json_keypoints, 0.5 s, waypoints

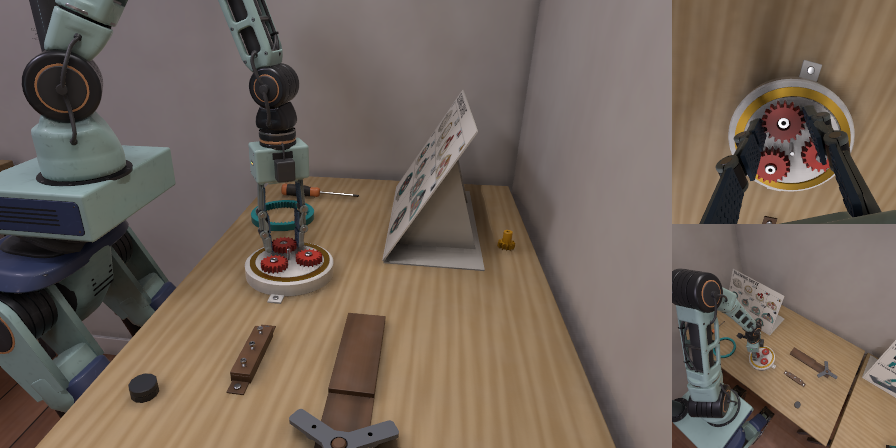R 344 94 59, 0 0 -100, 86 51 0, 48. Base. Camera 600 -701 466, -17 89 -42, 98 19 -1
{"arm": {"points": [344.6, 94.1, 178.8, 315.0, 77.2, 58.9, 373.3, 111.7, 58.8]}, "base": [0.0, 0.0, 0.000]}

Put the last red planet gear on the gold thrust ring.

{"arm": {"points": [344.7, 93.4, 171.9, 317.0, 77.4, 52.1, 371.4, 109.5, 51.8]}, "base": [0.0, -0.2, 0.000]}
